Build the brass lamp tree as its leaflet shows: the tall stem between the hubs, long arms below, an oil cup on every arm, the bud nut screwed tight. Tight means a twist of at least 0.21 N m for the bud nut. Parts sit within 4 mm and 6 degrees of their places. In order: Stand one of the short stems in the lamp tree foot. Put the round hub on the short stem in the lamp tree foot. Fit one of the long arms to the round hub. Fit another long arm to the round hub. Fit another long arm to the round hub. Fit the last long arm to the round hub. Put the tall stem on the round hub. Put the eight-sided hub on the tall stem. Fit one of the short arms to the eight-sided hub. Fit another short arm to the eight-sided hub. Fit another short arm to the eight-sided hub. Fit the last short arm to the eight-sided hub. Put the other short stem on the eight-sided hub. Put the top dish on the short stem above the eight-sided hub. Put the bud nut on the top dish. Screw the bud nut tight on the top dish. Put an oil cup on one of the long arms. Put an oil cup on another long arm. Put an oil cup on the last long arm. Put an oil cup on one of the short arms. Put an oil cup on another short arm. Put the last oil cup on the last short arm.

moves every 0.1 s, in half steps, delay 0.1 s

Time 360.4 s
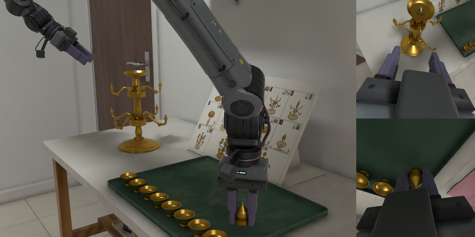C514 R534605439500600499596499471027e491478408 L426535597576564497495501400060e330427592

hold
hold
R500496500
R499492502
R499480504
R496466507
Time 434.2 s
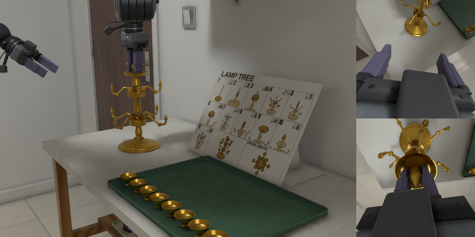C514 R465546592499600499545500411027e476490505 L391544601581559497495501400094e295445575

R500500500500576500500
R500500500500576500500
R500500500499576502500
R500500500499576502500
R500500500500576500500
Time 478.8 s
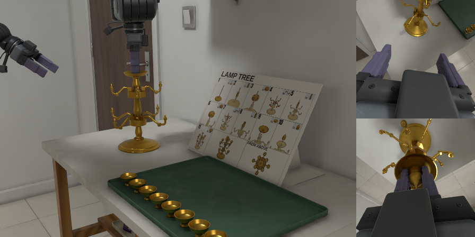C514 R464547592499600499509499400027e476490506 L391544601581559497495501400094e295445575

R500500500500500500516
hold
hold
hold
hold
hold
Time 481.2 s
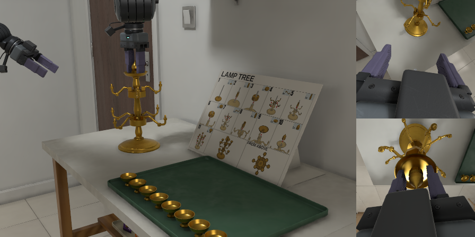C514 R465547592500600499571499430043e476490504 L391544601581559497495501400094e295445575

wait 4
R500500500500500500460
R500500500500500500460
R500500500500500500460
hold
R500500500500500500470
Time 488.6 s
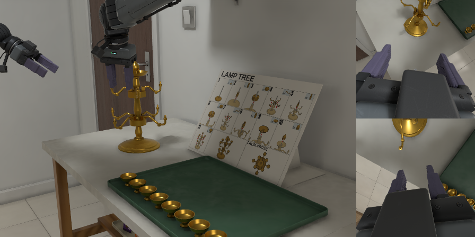C514 R459554547500596529596508474043e511477463 L391544601581559497495501400094e295445575

R505538437511480497504
R506542439511480497500
R507546444513478498500
R510552449513478498500
R510556453511478497503
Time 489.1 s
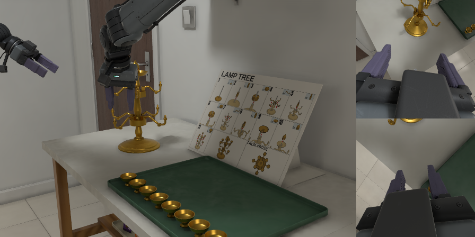C514 R461565533496592539599508493047e518470458 L391544601581559497495501400094e295445575

R510558455511478497500
R510556453513478498503
R510556453513480498500
R512556454511480497500
R510556453511478497500
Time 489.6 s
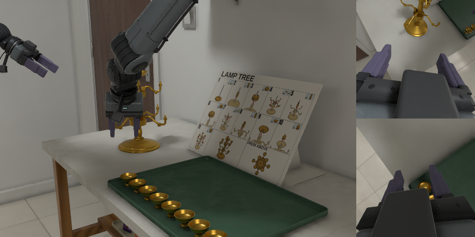C514 R464581520489587548599504514053e519469456 L391544601581559497495501400094e295445575

R510556455511480497504
R507554463511484497500
R505552470509486499500
R503548482504492499500
R502544492501496498500
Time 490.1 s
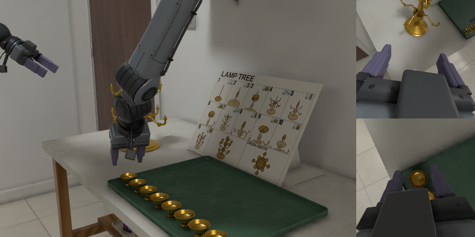C514 R466596510483582554595500531057e513473457 L391544601581559497495501400094e295445575

R499542497
R501540498
R501532498e479518521
R500522500
R502514501
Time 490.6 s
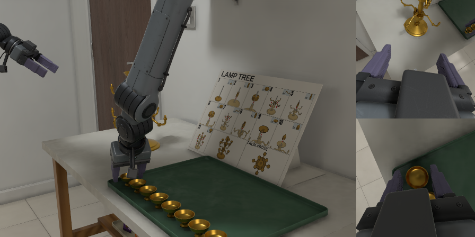C514 R466607510483582554595499532057e505479462 L391544601581559497495501400094e295445575

hold
R500502500
hold
R500500500
hold
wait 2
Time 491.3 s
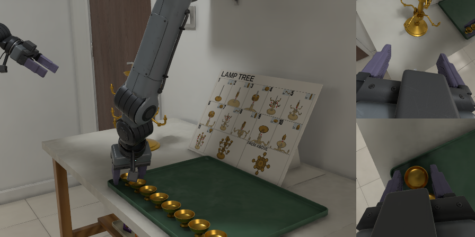C514 R466608509483582554595499531057e504480462 L391544601581559497495501400094e295445575

R500500500500500500460
R500500500500500500460
R500500500500500500460
hold
hold
R500500500500500500460
R500500500500500500490
R500500500500500500490
R500500500500500500490
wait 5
R500498500
R500496500
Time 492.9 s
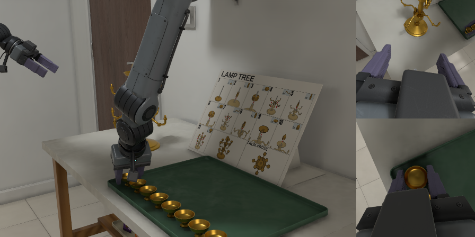C514 R466608509483582554595499531044e504480462 L391544601581559497495501400094e295445575

R500488500
R500478500
R501468498
R500460500
R500458508
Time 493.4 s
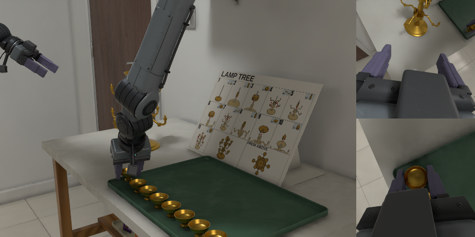C514 R466603509483582554595499532044e508477460 L391544601581559497495501400094e295445575

R495456515502502501500
R489456528502506501500
R486458540500510500500
R483458553500510500500
R482458557500510500500
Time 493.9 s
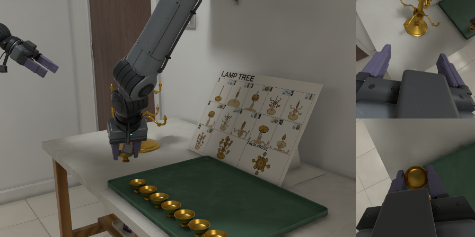C514 R464591515485582555596499527044e514472457 L391544601581559497495501400094e295445575

R480458557500512500500
R478458556502512501500
R478458558502512501500
R479460561500512500500e493512515
R481462561500510500500
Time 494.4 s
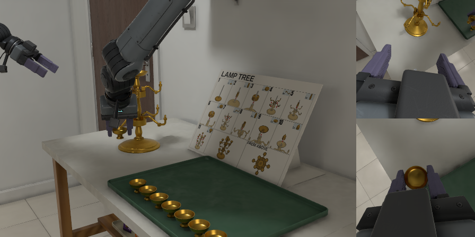C514 R459579531491582556599499517044e513473458 L391544601581559497495501400094e295445575

R483466562500510500500
R484472564500512500500
R485476569500512500500
R485478569500510500500
R485478569500510500500
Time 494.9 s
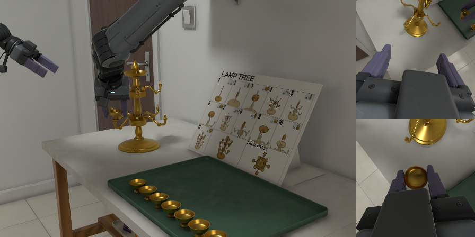C514 R454571549497582557600500506044e508479464 L391544601581559497495501400094e294445575

R486480567500510500500
R488486565500510500500
R491496556500508500500
R491506541500506500500e482514532
R496520526
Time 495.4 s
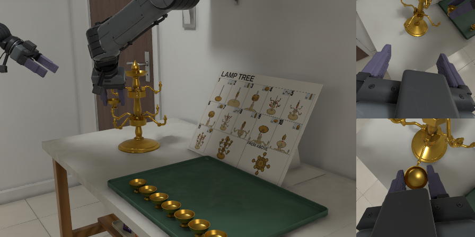C514 R451567568502582557600500496044e499486474 L391544601581559497495501400094e294445575

R499528516
R500528508
R499520504
R501510503
R502504501
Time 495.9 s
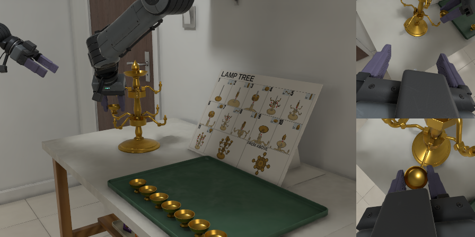C514 R450573571503582556600500496044e496487478 L391544601581559497495501400094e295445575

hold
hold
R499500502
R497502501
R495506503
R496508501
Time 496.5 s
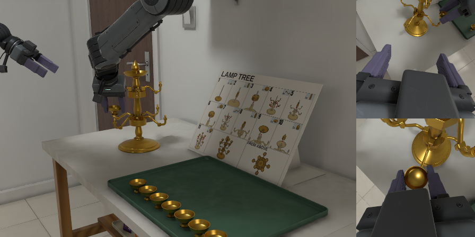C514 R450574571503582556600500496044e495487478 L391544601581559497495501400094e295445575

R497506501
R500506500
R500508500
R500506500
R502504501
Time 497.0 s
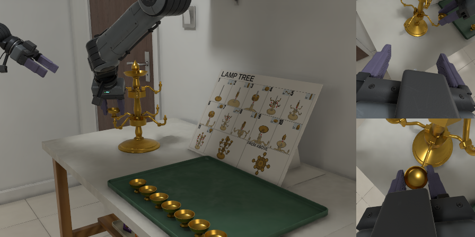C514 R450576572503582557600500496044e494488479 L391544601581559497495501400094e295445575

R502504501
R500504500
R498504499
hold
R500502500
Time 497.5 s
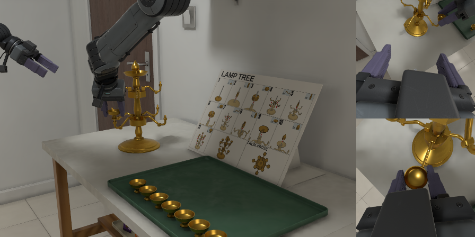C514 R450577572503582556600500496044e494488479 L391544601581559497495501400094e295445575

R500504500
R500504500
R500504500
R500504500
R500504500
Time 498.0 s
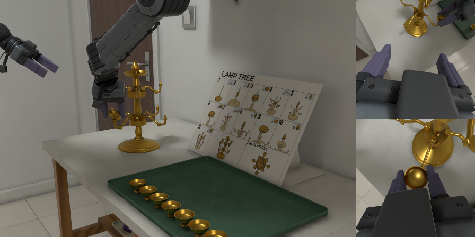C514 R450578572503582557600500496044e494488479 L391544601581559497495501400094e295445575

hold
R500504500
R500504500
R500504500
R500504500
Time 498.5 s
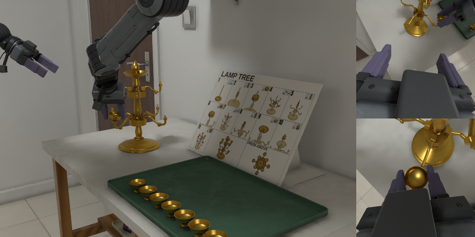C514 R450579572503582557600500496044e493488479 L391544601581559497495501400094e295445575

R500504500
R500500500
hold
hold
R500500500
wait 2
R500500500500500500514
R500500500500500500512
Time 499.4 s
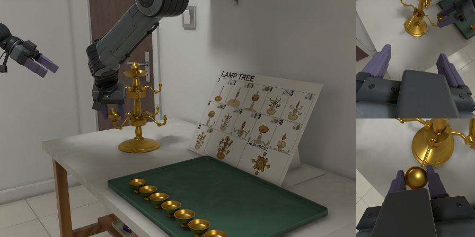C514 R450579572503582557600500496044e493488479 L391544601581559497495501400094e295445575

hold
hold
hold
hold
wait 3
R500496500
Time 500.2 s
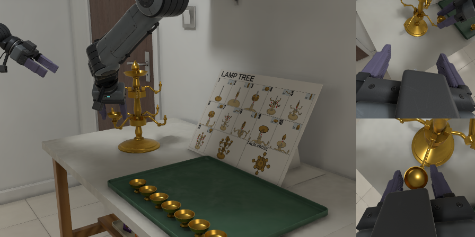C514 R450579572503582557600500496056e493488479 L391544601581559497495501400094e294445575

R500486500
R500476500
R501468496
R503464490498500499500
R506474473494498500500
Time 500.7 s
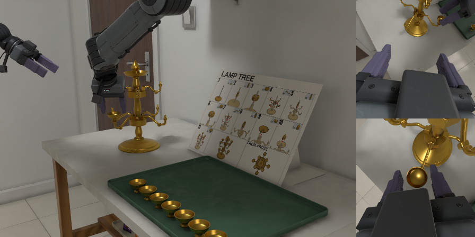C514 R450572570503583556600500496056e496487477 L391544601581559497495501400094e295445575

R508486454492496500500
R511500437488494498500
R514508429484492497500
R515512425484492497500
R514514423484494499500e530480472
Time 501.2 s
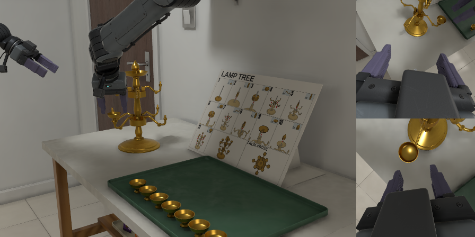C514 R453572553501589546600498502056e503482468 L391544601581559497495501400094e295445575

R512516420484494499500
R517518424484492497500
R521524425482492498500
R526528429484494499500
R530530432484494499500
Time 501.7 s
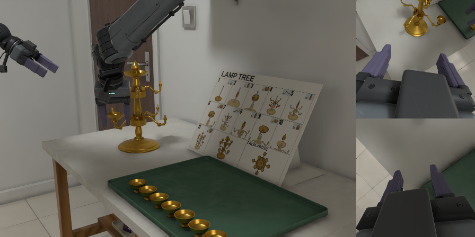C514 R457577534500595532600498508056e509478462 L391544601581559497495501400094e294445575

R530532432482492498500
R532532432484492497500
R532532432484492497504
R530532430482492498500
R531530434484494499500
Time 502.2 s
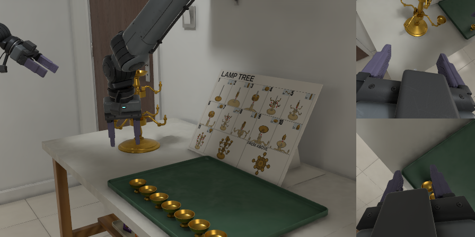C514 R467587512500599515599498517056e514472456 L391544601581559497495501400094e294445575

R531530434484494499500
R528532436484492499504
R525534447486494498497
R519536460490496499500
R512538476494498500500
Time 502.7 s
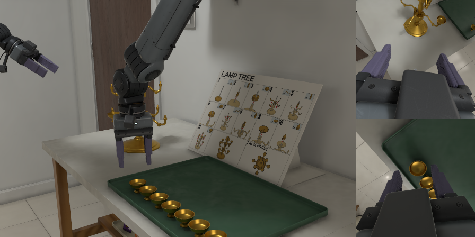C514 R474596497501600502597499522057e515471455 L391544601581559497495501400094e294445575

R505540489
R501540498e483520520
R498540499
R501532503
R500522500
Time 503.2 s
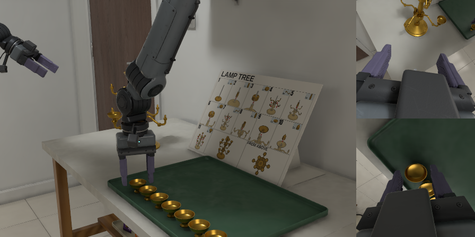C514 R475606495501600500597499523057e511475459 L391544601581559497495501400094e294445575

R502512501
hold
R500502500
hold
hold
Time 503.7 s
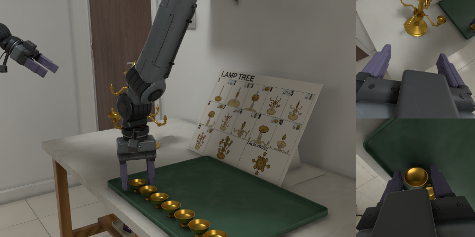C514 R475609495501600500597499523057e509477460 L391544601581559497495501400094e295445575

hold
R500500500498498499460
R500500500498498499460
R500500500500500500460
hold
hold
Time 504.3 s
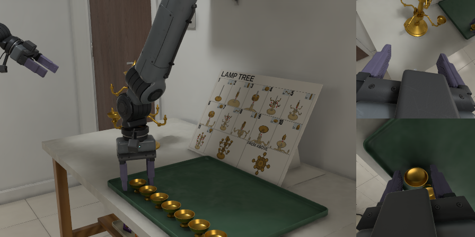C514 R475609495501600500597499523049e509477461 L391544601581559497495501400094e295445575

R500500500500500500460
R500500500500500500490
R500500500500500500490
R500500500500500500490
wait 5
R500498500
R500496500
R500488500
R500478500
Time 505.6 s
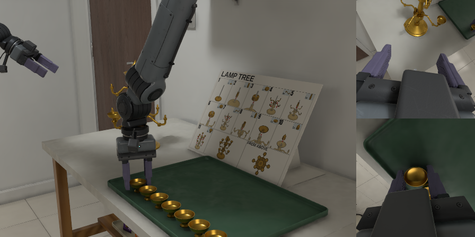C514 R475608495501600500597499523044e509476460 L391544601581559497495501400094e294445575

R500468500
R499458502
R496454507
R491454514
R483452526
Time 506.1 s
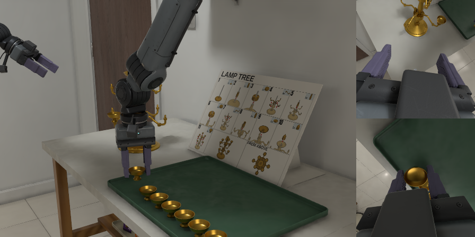C514 R474597496501600500597499523044e515471456 L391544601581559497495501400094e295445575

R479450535
R472450544
R470450549
R469450551
R470450549
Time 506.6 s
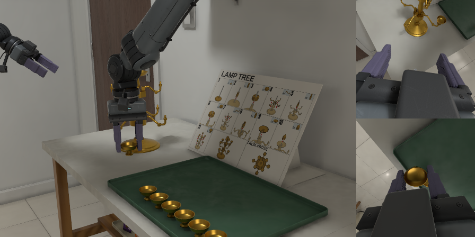C514 R468585506501600500597499523044e515471456 L391544601581559497495501400094e295445575

R470448549500502500500
R472450550
R470452549
R469452551
R469450551
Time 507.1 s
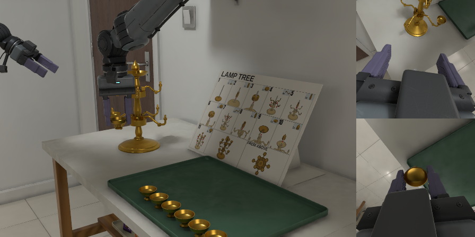C514 R460571520501600500597499522044e511475458 L391544601581559497495501400094e295445575

R471450552
R472456556
R471462560
R474468563
R477472566
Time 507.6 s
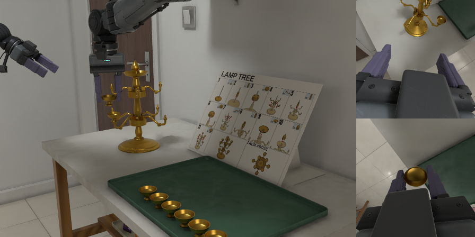C514 R452558536501600500597500522044e498481461 L391544601581559497495501400094e295445575

R477474568
R477474568
R475474568
R475474568
R477474568
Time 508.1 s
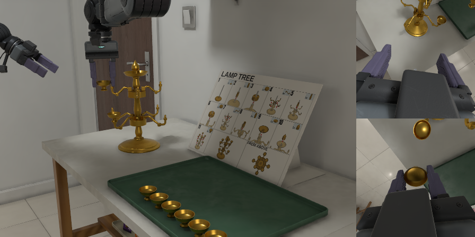C514 R445550554501600500597499522044e484488474 L391544601581559497495501400094e295445575

R479476569500502500500
R480482571
R484488572
R489494574
R493500575
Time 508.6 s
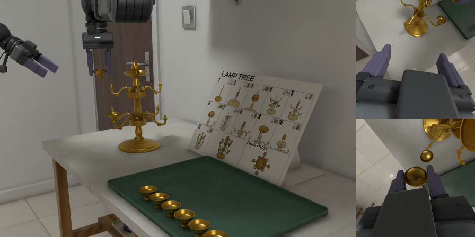C514 R440545574501600499598499522044e474491491 L391544601581559497495501400094e295445575

R495504576502500501500
R496506574
R496510572
R501514571
R506524563
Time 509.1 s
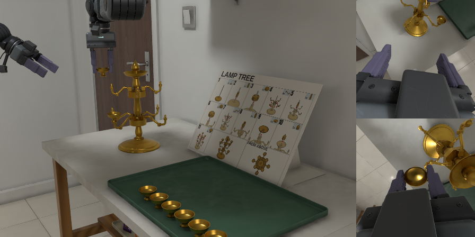C514 R438546595501600500598500522044e469489511 L391544601581559497495501400094e295445575

R511536552
R515548540
R516554530
R511552518
R505548510e510490528
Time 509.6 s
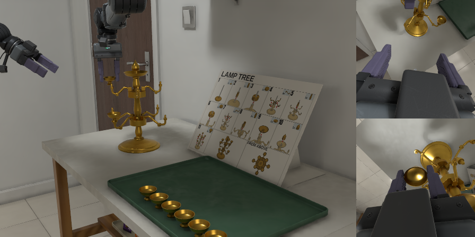C514 R442559609501600500598499522044e469484526 L391544601581559497495501400094e295445575

R501544504
R501538503
R498530499
R498522499
R498512499e503496509
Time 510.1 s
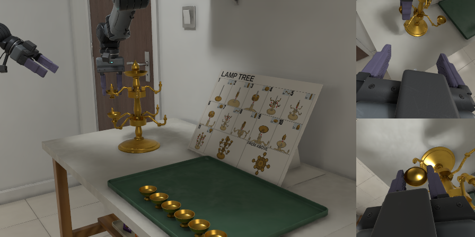C514 R442569610501600500598499522044e470483531 L391544601581559497495501400094e295445575

R500506500
R502502501
hold
hold
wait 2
R498504499
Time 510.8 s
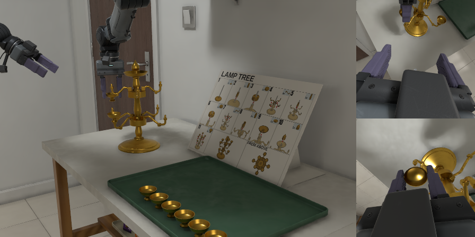C514 R442571610501600500598499522044e471482532 L391544601581559497495501400094e295445575

R498508499
R497510501
R498510499e502494513
R500510500
R502510501
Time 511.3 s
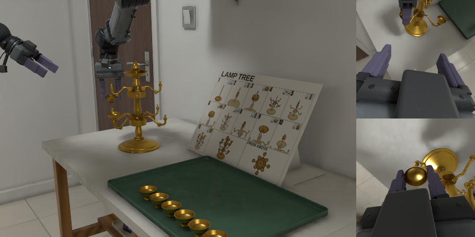C514 R441574610501600500598499522044e471481534 L391544601581559497495501400094e295445575

R500508500
R500510500
R500510500
R501508498
R501506498
